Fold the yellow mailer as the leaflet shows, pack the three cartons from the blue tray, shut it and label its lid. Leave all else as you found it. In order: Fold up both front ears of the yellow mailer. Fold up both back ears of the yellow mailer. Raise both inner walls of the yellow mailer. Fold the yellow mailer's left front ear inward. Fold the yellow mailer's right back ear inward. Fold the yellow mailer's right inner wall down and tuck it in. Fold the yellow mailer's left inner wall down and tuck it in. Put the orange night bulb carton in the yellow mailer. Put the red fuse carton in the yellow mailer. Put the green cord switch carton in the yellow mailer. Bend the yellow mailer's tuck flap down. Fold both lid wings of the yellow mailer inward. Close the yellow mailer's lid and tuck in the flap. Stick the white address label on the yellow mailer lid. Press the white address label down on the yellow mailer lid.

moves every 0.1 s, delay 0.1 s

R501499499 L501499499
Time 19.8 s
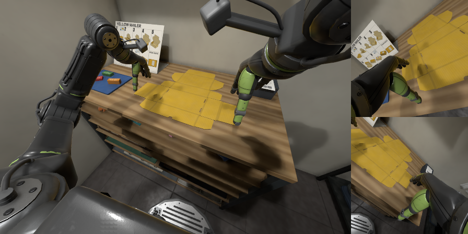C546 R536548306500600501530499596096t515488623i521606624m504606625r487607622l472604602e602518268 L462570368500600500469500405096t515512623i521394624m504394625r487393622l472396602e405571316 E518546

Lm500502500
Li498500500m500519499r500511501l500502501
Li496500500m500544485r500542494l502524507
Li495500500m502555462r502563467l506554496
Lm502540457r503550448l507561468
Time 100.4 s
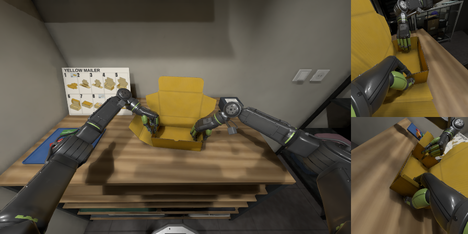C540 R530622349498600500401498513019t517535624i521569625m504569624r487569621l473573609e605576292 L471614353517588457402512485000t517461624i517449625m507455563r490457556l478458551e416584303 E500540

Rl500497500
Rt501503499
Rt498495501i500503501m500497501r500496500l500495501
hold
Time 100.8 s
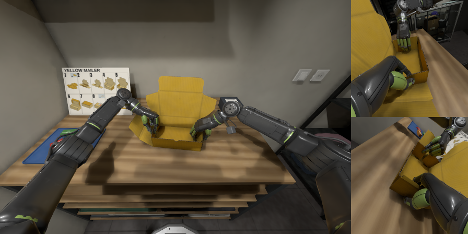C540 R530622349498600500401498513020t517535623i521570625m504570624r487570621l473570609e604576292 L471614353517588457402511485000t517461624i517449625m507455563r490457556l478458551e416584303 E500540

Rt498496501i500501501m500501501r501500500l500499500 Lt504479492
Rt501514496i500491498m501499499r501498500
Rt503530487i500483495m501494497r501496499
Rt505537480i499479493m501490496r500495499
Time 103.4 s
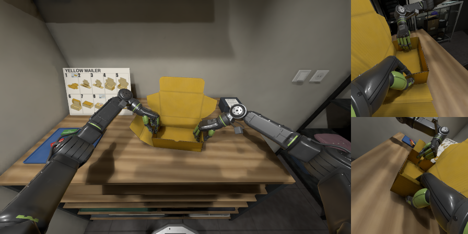C540 R531622348480598492403481515006t512539623i521559624m504561623r488560621l473569609e607580290 L472614353517588457402512485000t516460624i517448625m507455563r490457556l478458551e417585304 E500540

R503511499488504502500t508517493i500501500m500501500
R503512499484504502500t508515494r499500500
R503514498482503501500t504514495i500498500m500502501r500499500l500498500
R503516498482503500500t504514495i500498499
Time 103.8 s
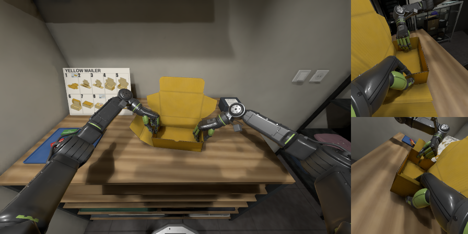C540 R531622348480597485403483516007t512538623i521560624m504561623r488560621l472569609e605580292 L472614353517588457402512485000t516460624i517448625m507455563r490457556l478458551e417585304 E500540

R503518498484503500500t505513496
R502520498487503500500i500500499
R503519498488503500500t505512496i500501500
R503519498
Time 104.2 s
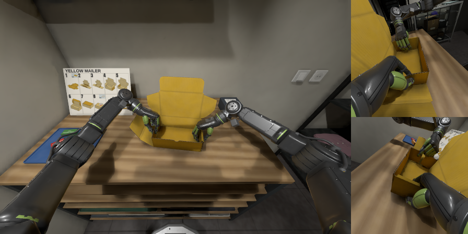C539 R531622349483596476402487517008t511538623i521559623m504562624r488560621l473568609e601580296 L472614354517589457402512485000t515459624i517448625m507455563r490457556l478458551e417585305 E500540

hold
Rt505511497
Rr500501500
hold
R502518498490503500500t505513495i500499500r499500500 L501502500t504485494i503518492
R502514497493502496500t505514495r500499500 L500498499t501497499i501503499
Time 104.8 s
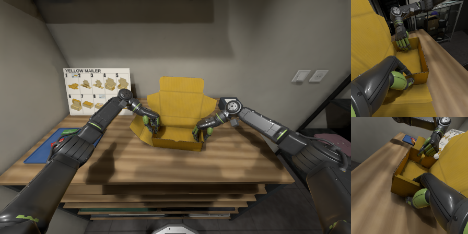C539 R531622349484596477402487517008t512538623i521559623m504562624r488560621l473568609e601580295 L472614354517588457402511485000t515460624i517448625m507455563r490457556l478458551e417584305 E500540

R501509497495500494500 L500490498t500502500i499498500
R499503496497499493500t504513496i500498500m500499500e497492505 L499476496t500504500i499497500
R498500495499499493500 L498463496502500498500t500508500i498492499m500501502r500501501l500501501
Ri500495499m500498499r500497499 L494459497506500494500t500514500i498485499m500501505r500500503l500500503
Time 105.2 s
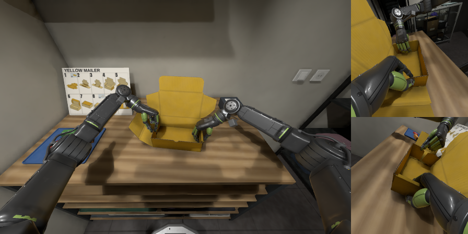C540 R531622347494598481401497516006t513541622i521561624m504563624r488562622l472567609e602576294 L472604351518589457402512485000t515464624i517444625m507455563r490457556l478458551e414582303 E500540

Rm500497499 L489459499509501491500t500510501i498488500m500501507r500501504l500501504
R500500497i500494498 L484462503511501488500i499494500m500500505r500503505l501502506
Rt503511496 L479467506513501487500m499499503r500503504e484492494
R500500499 L473474506513501487500m499500502r500501504l500500502
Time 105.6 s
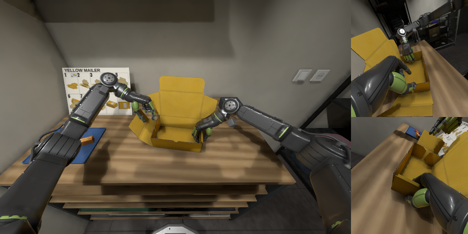C540 R531622347494598479401498516005t514541623i521561624m504562624r487562622l472567609e602576295 L467590353530590470405528489015t515474625i515432625m507456570r490459561l478460557e410579302 E500540

L470479505512500487500m500500502r500499503l500500502
L471484504512501487500m500500502r500500502
L473487504513501487500m500500502r500500502
L477490503512501487500m500500502
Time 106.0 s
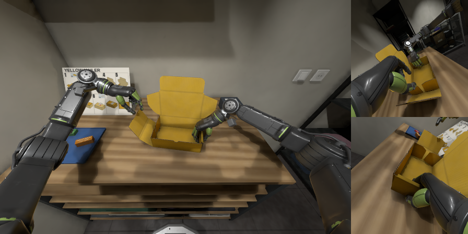C540 R531622347495598479401498516005t514541623i521561624m504562624r487562622l472567609e602576295 L453580357550586489414550498015t515474625i515432625m506456572r490460565l478460559e402579297 E500540

L483493502510501489500
L492496500506500494500
Lm500500501
hold
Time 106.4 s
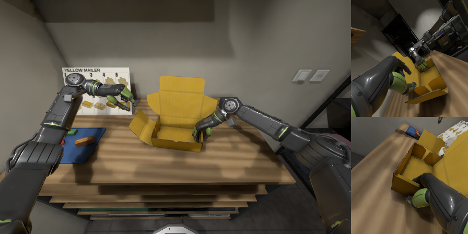C540 R531622347495598479401498516005t514541623i521561624m504562624r487562622l472567609e602576295 L449578358559581497419559504015t515474625i515432625m506456573r490460566l478460559e400581295 E500540

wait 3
Lt500502500i500496501m500500502
Lt500512502i500485503m499498518r500502509l501500502
Lt500526501i502473501m497479540r499493535l502503520
Lt500532498i503471498m497455546r496468552l498483544
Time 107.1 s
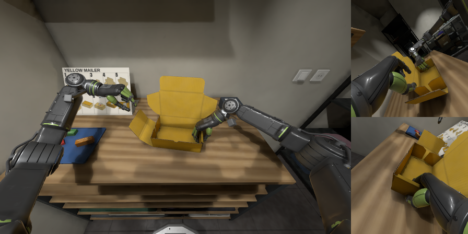C540 R531622347495598479401498516005t514541623i521561624m504562624r487562622l472567609e602576295 L449578358559581497419559504028t515482626i515422628m506456586r490462572l479461561e400581295 E500540

Lt500526496i506478496m497447530r498440543l493448543
Lm500459510r499446520l490438521
Rt502511496 Lm501478501r500467502l495459501
Lr500485498l500482494
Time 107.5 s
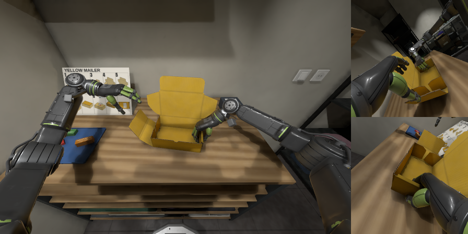C540 R531622347495598479401498516005t514541623i521561624m504562624r487562622l472567609e602576295 L449578358559581497419559504096t515511623i520396624m503403626r487408624l472416609e400581295 E500540

Ll502493497
Ll501494497
hold
hold
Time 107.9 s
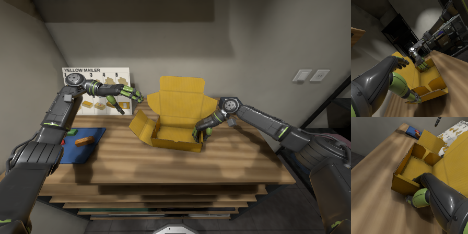C540 R531622347495598479401498516005t514541623i521561624m504562624r487562622l472567609e602576295 L449578358559581497419559504096t515512623i521394624m504394626r487394622l472397603e400581295 E500540

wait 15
Rt501511496i499494498m500498500
Lt500498501i500501501m500501500r500501500l500501501
R500500499500499500500 L491507494t500482502i500517502m500512500r500512500l500509505
R499499499500497500500 L475520486500499499500
R497499500499495500500 L464529481500497499500t500487500i500512500m500511499r500511500l500510504
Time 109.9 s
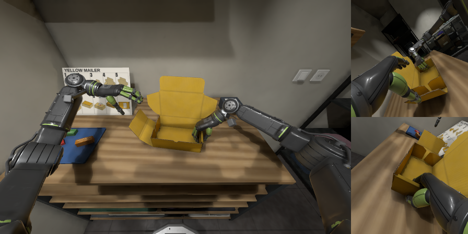C540 R531622347495598479401498515005t513541623i521561624m504562625r487562622l472567609e601576295 L446581356559581497419559504084t515502625i521405626m504401626r487401622l472401605e397584292 E500540

R495499500499494500500 L462531479500496499500t500498499i500501499m500509499r500504500l500504502
R495499500500494500500 L466532479500496499500t500498500i500502500m500505500r500504500l500502501
R496499500500494500500 L470535480500496498500t500497500i500501500m500500501r500505500l500503501e482513470
R497499500500494500500 L486539485500496499500t500492500i500503500m500499500
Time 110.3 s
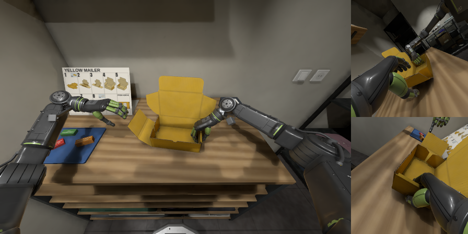C540 R530622347497597478400498507005t514541623i520561624m504561625r488560621l472567609e598576297 L432594349560580501420560499069t515495624i521411625m504411625r487408622l472406608e390590281 E500540

R497499500500495500500 L507542491500497499500t500499500i500499500m500501500
R498500500500497500500t500511496i500492498m500499499 L514531495t500494500i500504500m500504499
R500501499 L508512498t500503500i500501500m500503500
R501502499 Li500500499m500501500
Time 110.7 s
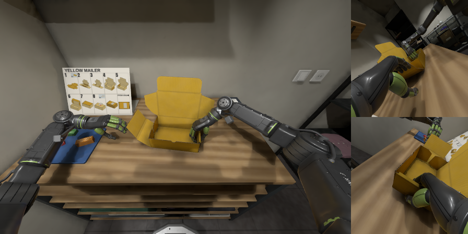C540 R528622347498597477400498500005t514541623i520562624m504561624r488560621l472567609e595576299 L431611345562578504422562496061t515489624i521414626m504413625r487412622l472410609e388598273 E500540

L501499499i500498500
Lt500502500
hold
hold
L501498507
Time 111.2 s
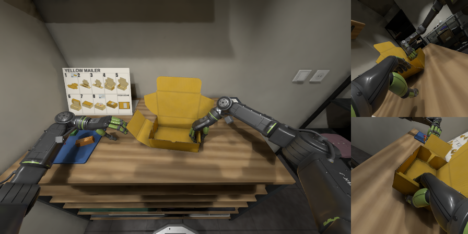C540 R528622347498597478400498500005t514541623i521562624m504561624r488559621l472567609e595576300 L431611345562579503422562496065t515493624i521413625m504413625r487412622l472410609e388598273 E500540

L501497518
L501497524
L501497525
Rt498511496i500491497 L508493517500500499500
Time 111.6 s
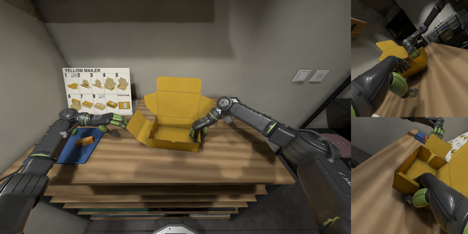C540 R528622347498597477400498500005t514541623i521562624m504561624r488559621l472567609e595576300 L431611353562578503422562496066t515493624i521413626m504413625r487412622l472410609e394594283 E500540

L518489505500500498500
L523487498501500497500
L523486496501500496500
L523487496500500495500
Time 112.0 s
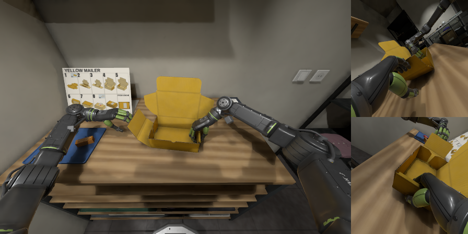C540 R528622347498597477400498500005t514541623i521562624m504561624r488559621l472567609e595576299 L438607356564577503424564496066t515493624i521413626m504413625r487412622l472410609e396595284 E500540

L524488496500500495500e502506497
L525491496500500495500
L525493496500500495500
L526495496500500496500
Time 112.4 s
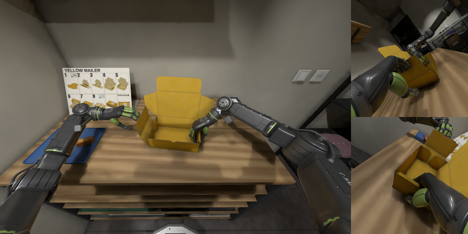C540 R528622347498597477400498500005t514541623i521562624m504561624r488559621l472567609e595576300 L450602354570571503429570496065t515493624i521413626m504413625r487412622l472410609e398599283 E500540

L526496496501500496500
L526498496501500496500
L526501496
L525503497500501501500
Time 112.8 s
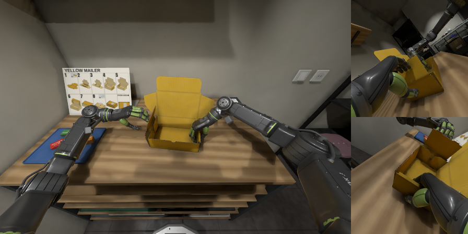C540 R528622347498597477400498500005t514541623i521562624m504561624r488559621l472567609e595576300 L460601353574567504433574497065t515493624i521413626m504413625r487412622l472410609e400602282 E500540

L524506498500502503500
L521509499500503506500
L518513499500503509500e505495509
L514514500500503512500e503492509
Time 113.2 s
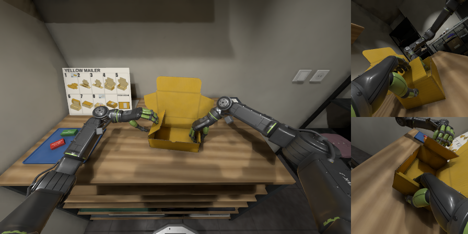C540 R528622347498597477400498500005t514541623i521562624m504561624r488559621l472567609e595576300 L471604353570572501428570499065t515493624i521413626m504413625r487412622l472410609e405603285 E500540

Rt498511495m500500501 L509514500500503513500e503491510
L505514501500503510500
L502515501500503504500
L500514501500503502500
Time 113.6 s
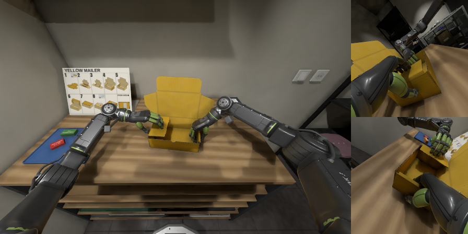C540 R528622347498597478400498500005t514541623i521562624m504562625r488559621l472567609e595576300 L474611353558582498418558503066t515493624i521413625m504412625r487412622l472410609e406601289 E500540

L499513500500501504500
L498508500501500504500i500501500
L499504499
hold
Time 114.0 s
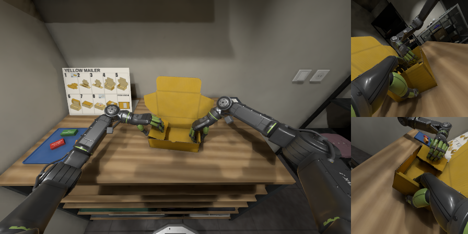C540 R528622347498597478400498500005t514541623i521562624m504561625r488559621l472567609e595576300 L473616353555584497417555504066t515493624i521412625m504412625r487412622l472410609e407601289 E500540

Lm500501501
hold
L499501500500500505500m500502500
Rt497511496m500499499 L497503501501501512500
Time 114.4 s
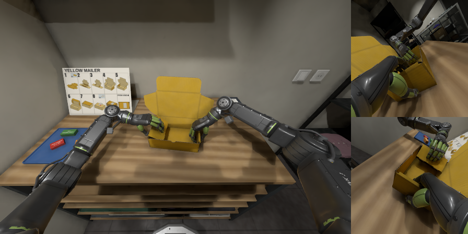C540 R528622347498597478400498500005t514541623i521562624m504561625r488559621l472567609e595576300 L473616353555584497416555505066t515493624i521413625m504412626r487412622l472410609e407601289 E500540

L496504502501501516500i500501500
L496505503501501518500
L496506502501501518500
L497506501502501518500
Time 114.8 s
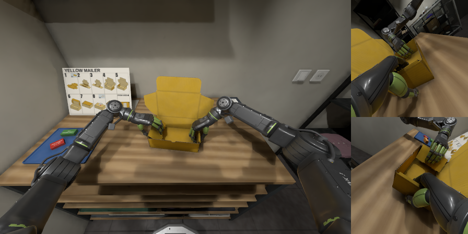C540 R528622347498597478400498500005t513541623i521562624m504561624r488559621l472567609e595576300 L471619354535594497407535506066t515493624i521413625m504413625r487412622l472410609e407596292 E500540

L497507500502501518500
L498508498501501517500
L499506498501501513500m500502500
hold
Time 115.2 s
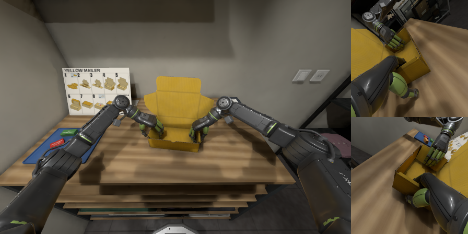C540 R528622347498597478400498500005t513542623i521562624m504562624r488559621l472567609e595576300 L469622355509600499401509509066t515493624i521412625m504412625r487412622l472410609e408591296 E500540

Li500502500m500503500
L498501499
Lt500499500m500502500r500501499l500501500
Lt500495500i500501500m500501500r500505500l500507500
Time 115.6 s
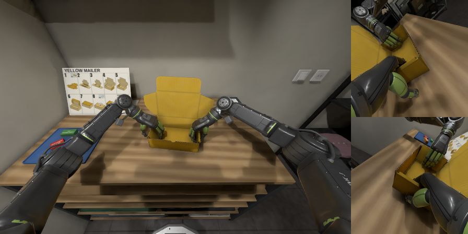C540 R528622347498597478400498500005t513542623i521562624m504562624r488560621l472567609e595576300 L469623355504600500401504509066t515493624i521412625m504412625r487412622l472410609e408590296 E500540

Lm500501500r501500500
Lt500496500m500501500r500499500l500506500
Lt500496500i500501500m500501500l500506500
Lt500496500m500501500l500502500
Li500501500
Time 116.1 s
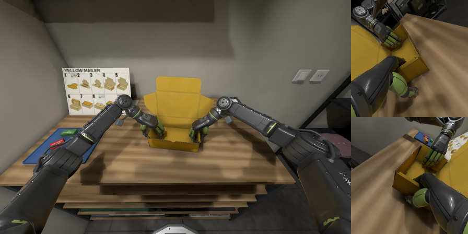C540 R528622347498597478400498500005t513542623i521562624m504562624r488560621l472567609e595576300 L468623354504600500401504509062t515488624i521412625m504411625r487411621l472418609e408590296 E500540

Lt500497500
Lt500497500m500501500
Rt497510496i499489496 Lt500497500
Lt500497500
Lt500497500m500501500
Lt500497500
hold
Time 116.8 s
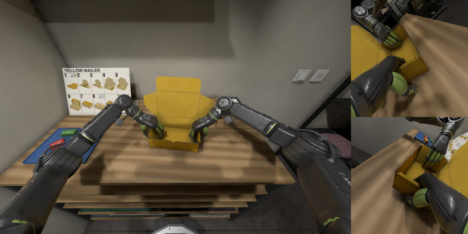C540 R528622347498597478400498500005t513542623i520562624m504562624r488560621l472567609e595576300 L468623354504600500401504510054t515481625i521412625m504411625r487411621l472418609e408590296 E500540

Lt500498500
Lt500497500
Lm500501500
hold
Lt500498500
Lt500498500
Lt499498500
Lt499497500
hold
